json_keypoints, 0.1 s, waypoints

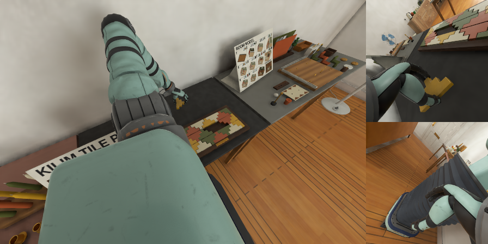R 253 -231 65, 0 0 -100, -98 22 0, 65, tips 13 1 105, 18 78 105, 3 78 105. L 231 584 64, 0 1 -100, -94 35 1, 47, tips 13 -8 105, 18 -67 105, 3 -68 105. Base. Head 66 54. Camera 50 68 634, 19 53 -82, 91 -41 -5
{"right": {"points": [252.7, -231.1, 184.7, 294.5, -240.7, 64.9, 211.8, -222.1, 64.5], "thumb": [12.8, 0.6, 104.8], "index": [17.8, 78.0, 105.3], "middle": [3.3, 77.9, 105.2]}, "left": {"points": [231.4, 582.9, 184.3, 199.6, 595.4, 64.6, 262.1, 571.8, 64.1], "thumb": [12.8, -8.0, 104.8], "index": [18.5, -67.2, 105.2], "middle": [3.3, -67.6, 105.3]}, "base": [0.0, 0.0, 0.000], "head": [1.151, 0.944]}

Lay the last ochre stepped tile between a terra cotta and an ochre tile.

{"right": {"points": [253.2, -231.7, 184.7, 293.9, -241.0, 64.6, 211.6, -222.1, 64.9], "thumb": [12.9, 0.7, 104.8], "index": [17.7, 77.7, 105.2], "middle": [3.3, 78.1, 105.3]}, "left": {"points": [273.7, 528.0, 184.5, 252.4, 544.8, 64.7, 292.9, 511.1, 64.4], "thumb": [15.1, -42.1, 96.6], "index": [17.6, -46.6, 100.5], "middle": [3.6, -54.5, 102.1]}, "base": [-0.1, 0.2, -0.001], "head": [1.147, 0.944]}
